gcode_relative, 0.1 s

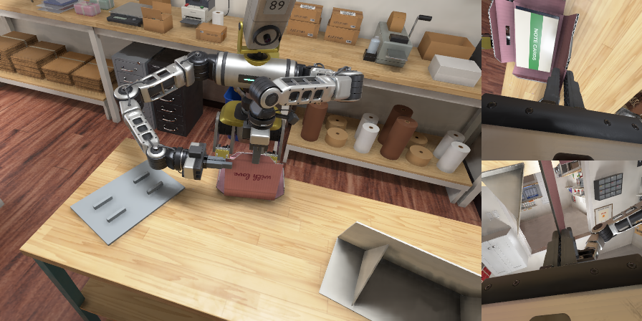R 489 -38 160, -4 100 0, -100 -4 2, 2. L 485 40 195, 0 0 -100, 100 4 0, 9. Base. Camera 1106 27 750, -73 -4 -68, -11 99 7

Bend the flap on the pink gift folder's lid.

T1 G91 G1 X0.0 Y0.0 Z0.0 A0.0 B0.0 C0.0 S0.3
T2 G91 G1 X0.9 Y0.7 Z1.4 A0.0 B0.0 C0.0 S30.3
